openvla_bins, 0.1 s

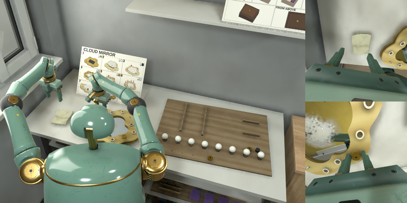R -293 46 1656, -2 76 65, -94 -24 26, 33. L -540 -23 1590, -2 76 65, 92 27 -30, 70. Base. Camera 1163, 2 -76 -65

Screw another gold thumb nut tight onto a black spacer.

128 128 128 129 109 112 76 128 128 128 128 128 128 162 128 128 128
